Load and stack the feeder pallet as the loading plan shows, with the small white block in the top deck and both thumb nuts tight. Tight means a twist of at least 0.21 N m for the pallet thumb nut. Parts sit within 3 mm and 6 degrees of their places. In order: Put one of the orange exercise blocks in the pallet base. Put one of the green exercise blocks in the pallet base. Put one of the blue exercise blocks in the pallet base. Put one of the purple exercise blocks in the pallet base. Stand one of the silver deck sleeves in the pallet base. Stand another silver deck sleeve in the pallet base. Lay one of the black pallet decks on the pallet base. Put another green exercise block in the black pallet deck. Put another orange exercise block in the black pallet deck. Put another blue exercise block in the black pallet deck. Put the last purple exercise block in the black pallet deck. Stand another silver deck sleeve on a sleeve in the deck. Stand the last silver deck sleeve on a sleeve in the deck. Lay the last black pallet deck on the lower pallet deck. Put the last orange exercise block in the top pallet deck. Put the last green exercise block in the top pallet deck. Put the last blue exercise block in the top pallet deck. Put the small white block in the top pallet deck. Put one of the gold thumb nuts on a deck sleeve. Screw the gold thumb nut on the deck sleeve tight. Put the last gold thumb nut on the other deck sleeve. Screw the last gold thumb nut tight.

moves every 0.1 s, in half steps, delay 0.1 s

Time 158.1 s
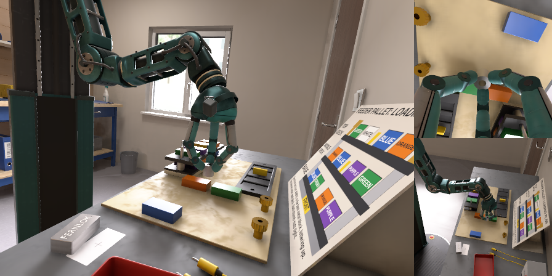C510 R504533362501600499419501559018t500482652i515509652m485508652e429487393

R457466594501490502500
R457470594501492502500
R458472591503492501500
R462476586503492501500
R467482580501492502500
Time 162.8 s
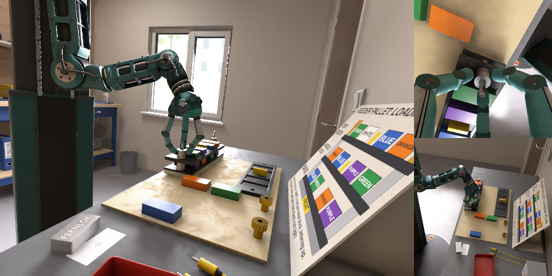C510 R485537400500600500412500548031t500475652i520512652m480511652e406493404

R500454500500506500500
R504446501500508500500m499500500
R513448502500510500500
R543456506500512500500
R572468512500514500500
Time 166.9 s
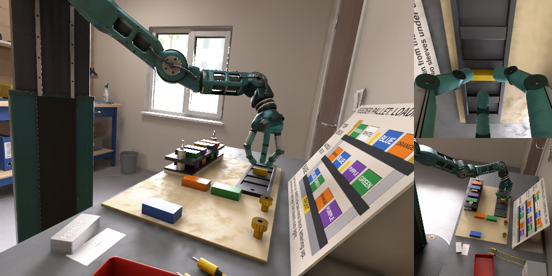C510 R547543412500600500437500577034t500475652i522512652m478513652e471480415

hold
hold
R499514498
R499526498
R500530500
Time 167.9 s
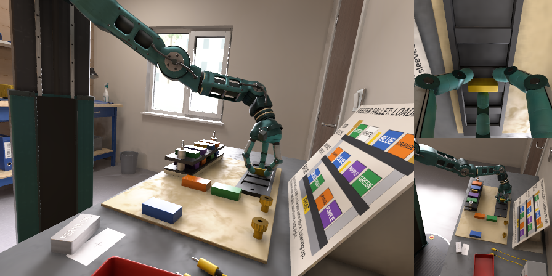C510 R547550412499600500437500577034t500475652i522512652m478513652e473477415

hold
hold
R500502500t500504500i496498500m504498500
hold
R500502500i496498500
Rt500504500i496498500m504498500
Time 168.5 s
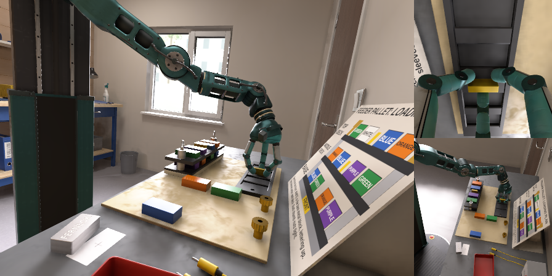C510 R547551412500600500437500577027t500479652i519511652m481511652e473477415

Rt500504500i496498500m504498500
Ri496498500
Rt500504500i496498500m499500500
Rt500504501i496498500
Ri496498500
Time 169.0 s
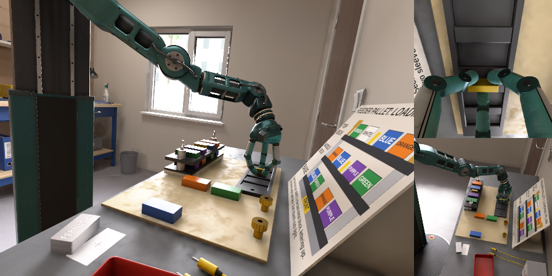C510 R547551412500600500437500577018t500484652i514508652m483510653e473477415

Rt500504500i496497500
Rt500506500i495497500
Ri495497500
Rt500506500i500500499
Ri499499499
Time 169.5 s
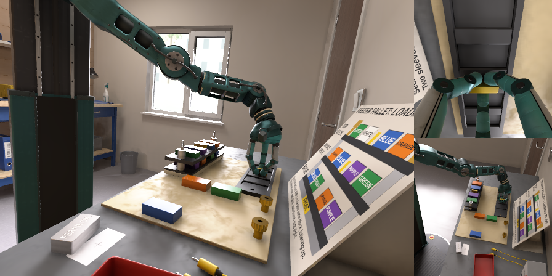C510 R547551411500600500437500577011t500490653i509505653m481511653e473477415

Rt500508495i489494493m511494495
Rt500515490i479488487m521488489
Rt500517488i477487484m524486486
Rt500513492i483490488m519489489
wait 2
R500496500
hold
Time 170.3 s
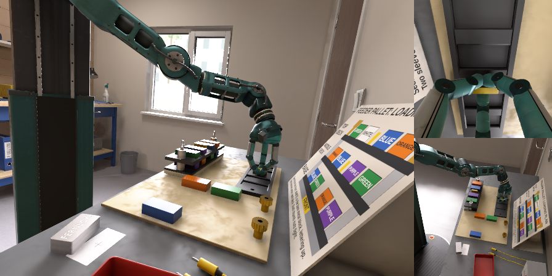C510 R547551412500600500437500577006t500493652i506503651m483510652e473477415

hold
R500496500
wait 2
R500494500
R500482500e498488501
R500468500e498470501
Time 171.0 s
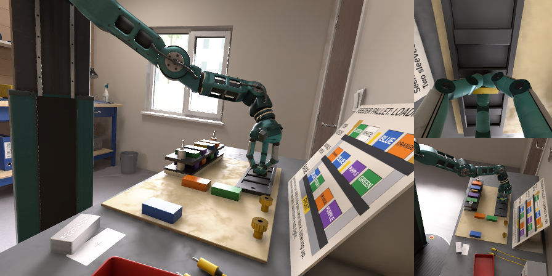C510 R547550412499600500437500577006t500493652i506503651m483510652e473477415

R500452500t500514491i482490487m520489488e497464499
R498444501t500516490i480488485m522487486e496468499
R497452499t500517489i478488483m523486485e496466499
R500458500t500519488i476486481m526485483e500460500
R500462500e500460500
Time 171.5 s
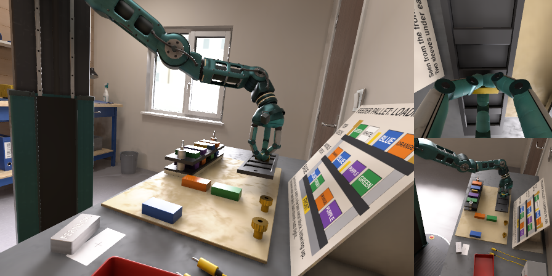C510 R547538412500600500437500577005t500493651i506503651m483510652e472469415

R500460500e500462500
R500460500e500462500
R500460500e500462500
R500464500e500462500
R500472500e502458499
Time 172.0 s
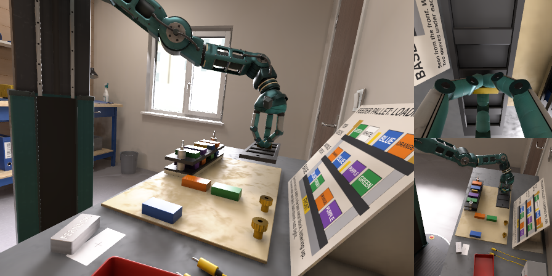C510 R547528412500600500437500577005t500494651i505503651m483510652e472458415

Re503470501
hold
hold
hold
hold
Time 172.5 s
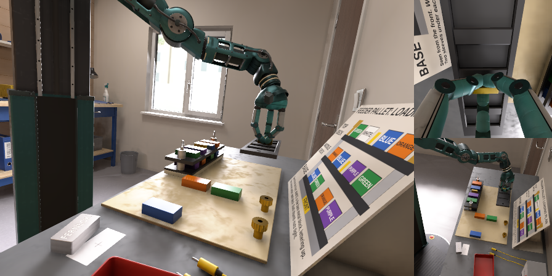C510 R548526412500600500437500577005t500494651i505503651m483510652e473452415

R477494508
R453492517502502499500
R430492525
R420488531
R408488535
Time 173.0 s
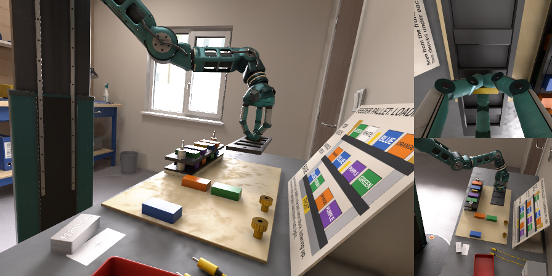C510 R537524416500600501437500578005t500494651i505503651m483510652e463466416

R405488536
R403490537502498499500
R405490536
R408490535
R416492532
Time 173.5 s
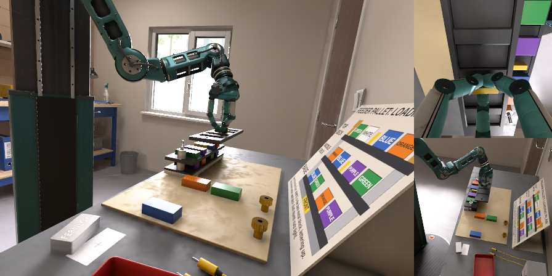C510 R511522425502600501436500577005t500494651i505503651m483510652e441482417

R433494526
R452494519503502501500
R474496511
R492498503501500502500
R500498500
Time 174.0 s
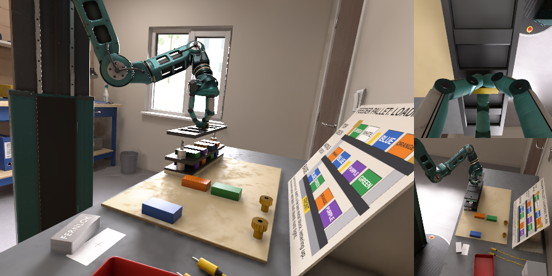C510 R497521430501600502437499578005t500494651i505503651m483510652e429487417

hold
R500498500
R500502500501500502500
R500506500503500503500
R499508498
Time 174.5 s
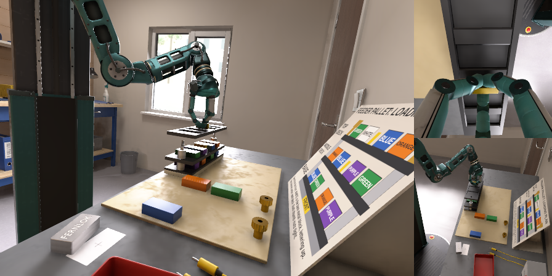C510 R497522430500600503437498578005t500494651i505503651m483510652e430487417

R499510498
R500510500
R500506500
R498506501
R500508500
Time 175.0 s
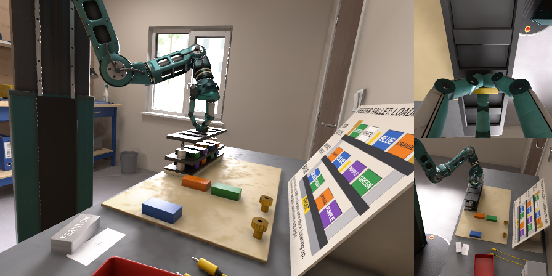C510 R497524430499600503437497578005t500494651i505503651m483510652e429487416

R500508500
R499506498
hold
R500500500
hold
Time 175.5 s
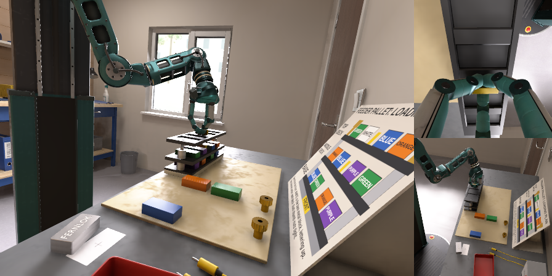C510 R497526430499600503437497578005t500494651i505503651m483510652e429487416

hold
R500508500
R498518501
R497520499
R497516499
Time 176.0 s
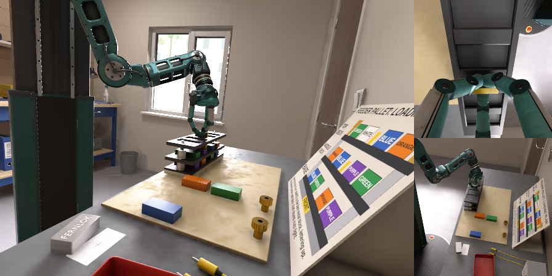C510 R497529430499600503437497578005t500494651i505503651m483510652e428488416

R500510500
R500502500
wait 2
Rt500514492i482489487m520489489
Rt500505497i493496496m507496497
Rt500499500i501500500m499500500
Rt500499500
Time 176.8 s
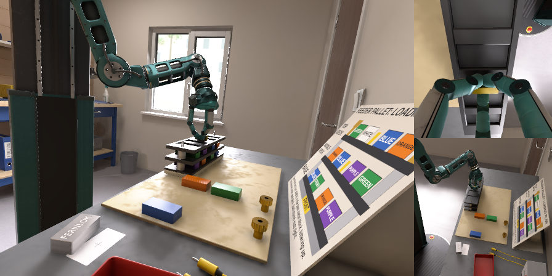C510 R497531430499600504437497578008t500492652i506504651m482511653e428488416

Rt500498500i501501500m499501500
R500498500t500498499i502501499m499501499
R500498500498500501500t500493500i506504500m496502499
Rt500486500i515509500m490505499
Rt500481501i518510501m487508500
R499490498t500480501i518511501m485509501
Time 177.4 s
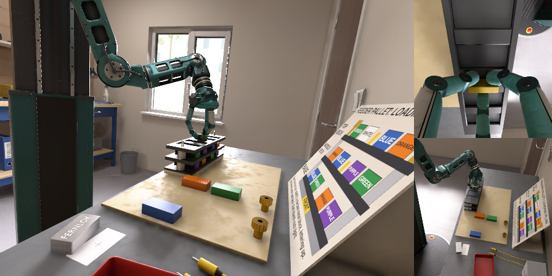C510 R497531430499600503437497578027t500481652i516509651m475514652e428488416

R501470496500498500500m490506501
R505460477t500493500m496502500
R507466449m501500500
R510480422498498501500m503498500
R512494402m504498500
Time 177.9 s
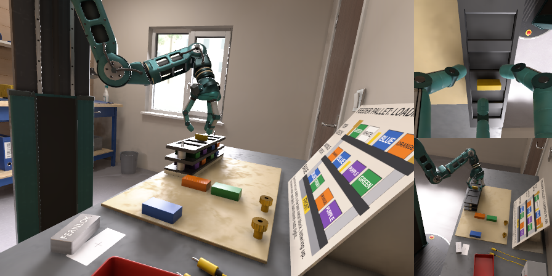C510 R498524423499600503436498577058t500465652i531518652m464521653e429488414

R511508392m504498500
R508518391499500498500
R506526396
R501538400497500499500
R495550415
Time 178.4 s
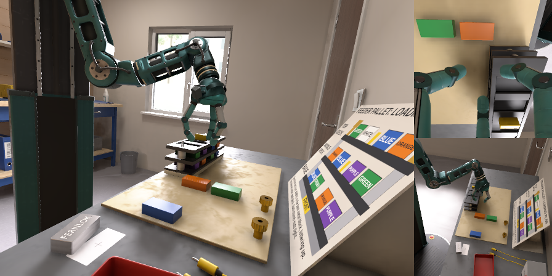C510 R501528394499600502436498576055t500465652i531518652m468518653e427489405

R489562434497500499500
R486562454
R485554476497502499500
R488538489
R493518498497500499500
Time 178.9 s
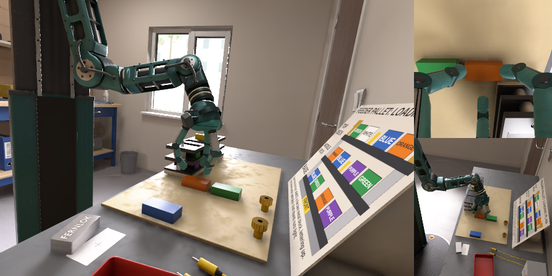C510 R498543380499600501436499577055t500465652i531518652m469518653e422490401

hold
hold
hold
R502512499500502500500
R502524499
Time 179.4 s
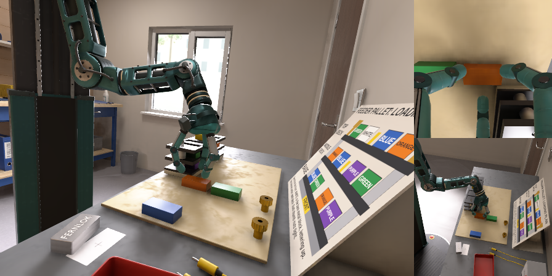C510 R498544380500600500436500577055t500465652i531518652m469518653e421491401

R502528499500502500500
R500526500
R500520500
R500512500
R500506500
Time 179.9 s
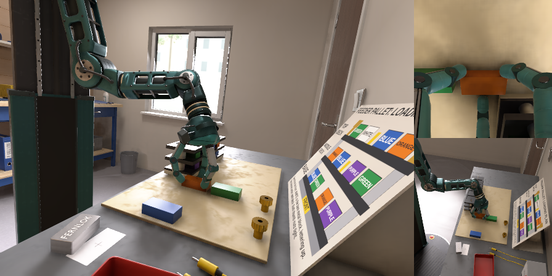C510 R498551380500600500437500578055t500465652i531518652m469518653e421490401

hold
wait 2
R500502500t500506500i495497500m505497500
Rt500511500i491495500m510494500
R499502498t500512500i490494500m511494500
Rt500499500i490494500m500500499
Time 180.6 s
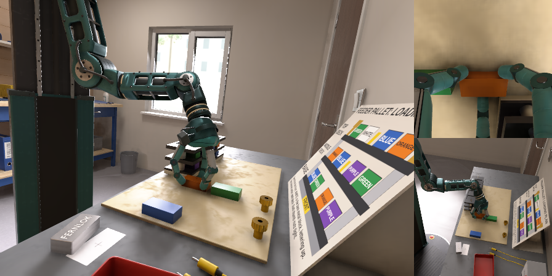C510 R498552380500600500437500578047t500469653i527516652m472516653e421490401

Rt500502499i494497499m504498498
Rt500506498i495497498m511494496
Rt500511497i491495495m516491495
R501496502t500512496i488493493m519489493
R501476502
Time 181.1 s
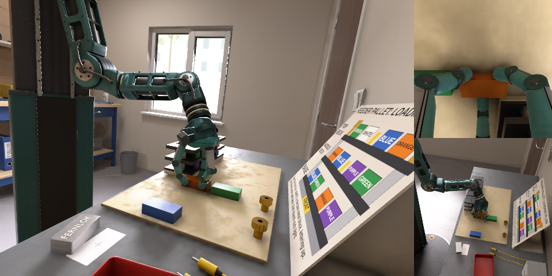C510 R498552380500600500437500578040t500474652i522513653m471517653e421490401

R498452501
R494426500500498500500i491495496
R489406504500496500500
R485402516
R482410534
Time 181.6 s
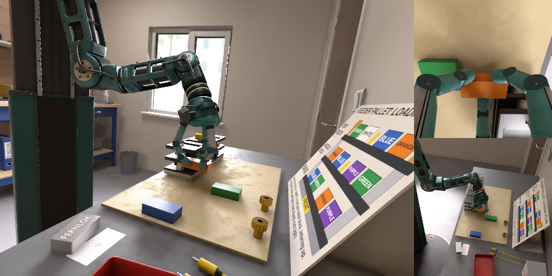C510 R497537380500600500436500577036t500477651i519511650m470517653e421491401

R484432557
R484458576
R481490585501502502500
R477514585
R479528567501502502500
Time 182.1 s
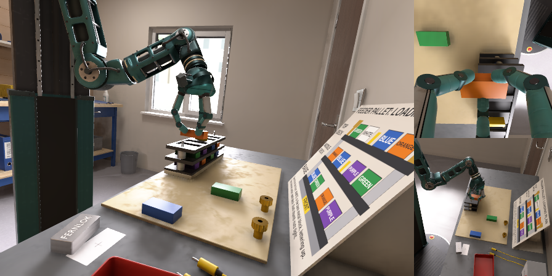C510 R492522396500600500436501577036t500478651i519511650m470517653e420491405

R486528543
R493518522
hold
hold
R500498500
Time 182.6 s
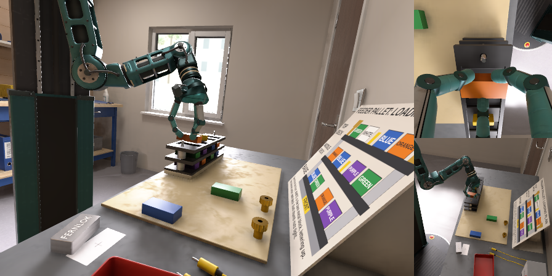C510 R488527407500600500437500577036t500478651i519511650m470517653e417491407

hold
R500504500
R499510498
R499514498
R500514500
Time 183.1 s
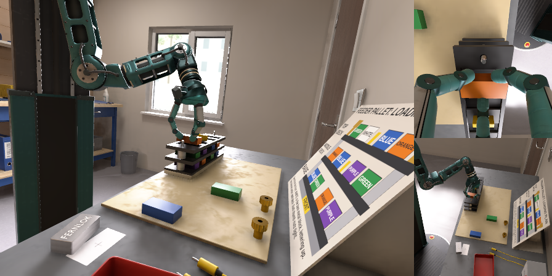C510 R488529407500600500437500577036t500478651i519511650m470517653e416492407

R500512500
R500508500
R500504500
hold
hold
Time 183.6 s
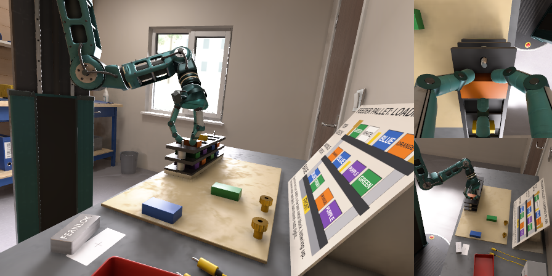C510 R489531407500600500437500577036t500478651i519511650m470517653e416492407

hold
hold
R500502500
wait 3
Rt500502499i496498499m514492495
R500500500t500493501i505503501m506497498
Rt500487501i511506502m499500499
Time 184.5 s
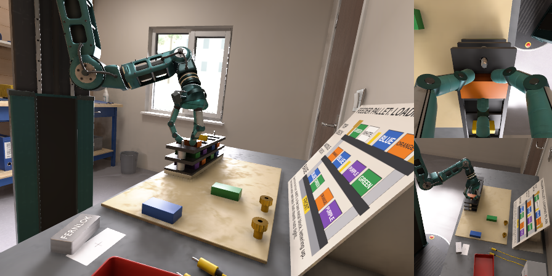C510 R489531407500600500437500577036t500478651i519511651m470517653e415492407

Rt500487501i512507502m499501499
Rt500490501i511506501
Rt500497500i505503500
R501490497t500497500i504502500m497502500
R507470491500502500500t500492500i507504500m492505500
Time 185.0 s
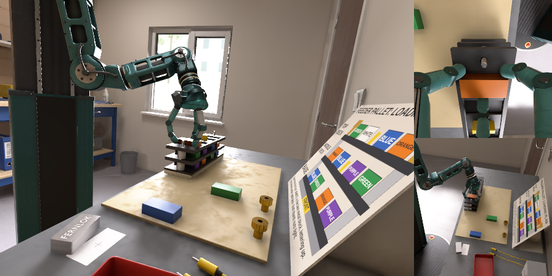C510 R489531407500600500437500577057t500463653i532519653m469518652e416492407

R518462479t500487500i511506500m488507500
R533474463t500486500i512507500m488507500
R546494450500500500500t500491500
R558516443
R568532440
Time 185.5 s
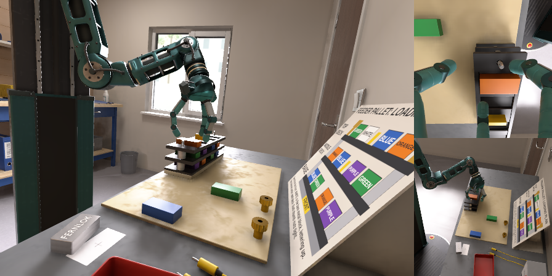C510 R495525400500600500437500578086t500448652i544526653m456525653e423490406

R570546441
R568554446
R564556452
R555552457
R544542468
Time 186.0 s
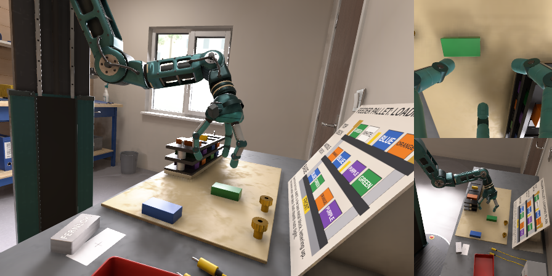C510 R514538385499600500437499578089t500447653i546526652m455526653e437485402

R529528479
R512514492
hold
hold
hold
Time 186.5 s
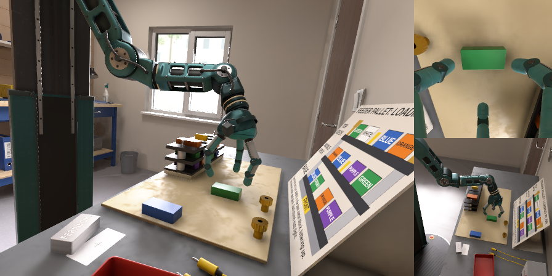C510 R520544380499600500437500578089t500447653i546526652m455526653e444481399

R501512502499498498500
R501526502
R500530500
R500524500
R500518500
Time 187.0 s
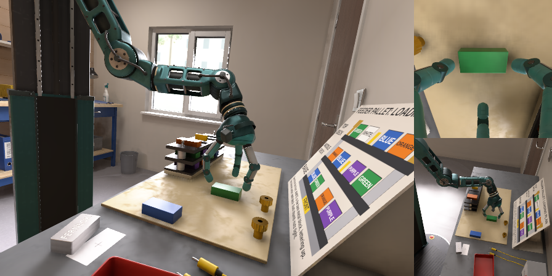C510 R520549380500600500437500577089t500447653i546526652m455526653e444481400

R500512500
R500506500
hold
hold
Rt500504500i491495500
Ri490494500
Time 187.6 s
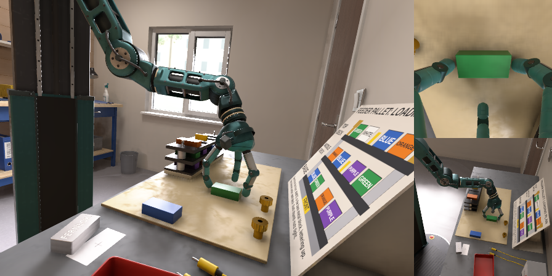C510 R520552380501600500437501577089t500447653i546526652m455526653e444481400

Rt500504500
Rt500503500i490494500
Rt500505500i490494499
Rt500507499i489493498
Rt500510499i488493498
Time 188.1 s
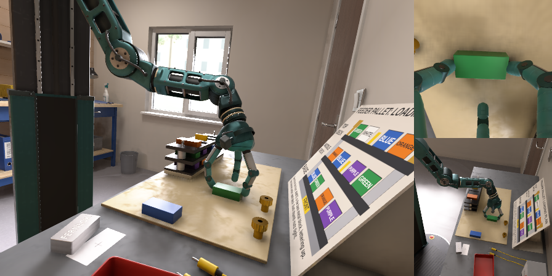C510 R520552380501600500437501577082t500449653i538522653m455526653e444481400

Rt500513498
Rt500515498
Rt500517497
hold
hold
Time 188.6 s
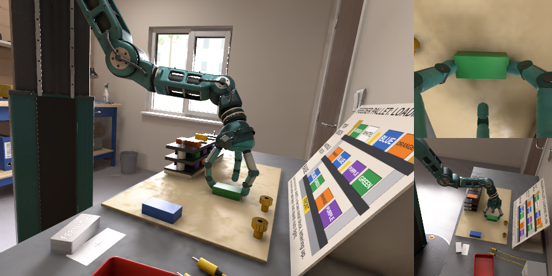C510 R520551380501600500437500577081t500451652i539522654m455526653e444481400

R497478499
R498456505
R498442530
R494438560
R489440582
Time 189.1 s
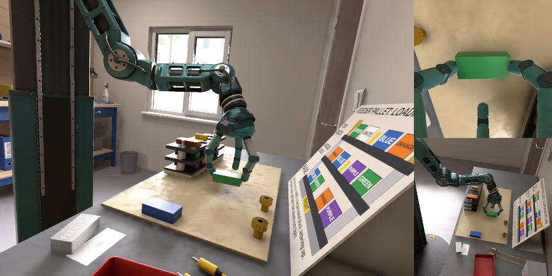C510 R520542384501600500437501577081t500453652i540523654m455526653e442482401

R489446595
R489452600
R489458600
R487460602
R488462604501498502500
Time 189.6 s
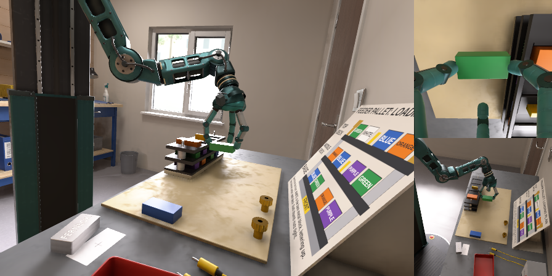C510 R516529410501600500437501577081t500453652i540523654m455526653e441483410

R488468604
R487474607
R486486609
R486498609
R485510607
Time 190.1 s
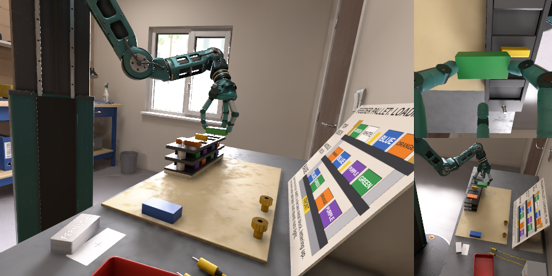C510 R512522439501600499436501577081t500453652i540523654m455526653e443480423

R485520601
R488520579
R492516554
R495508527
R498502507
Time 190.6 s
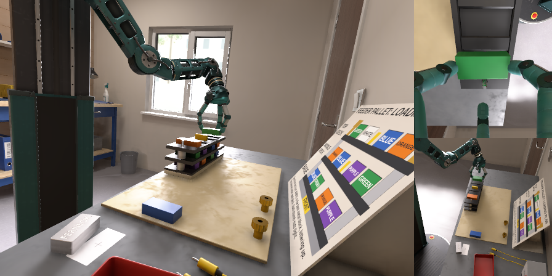C510 R509527461500600499436501577081t500453652i540523654m455526653e444474435

hold
hold
hold
hold
R498504501
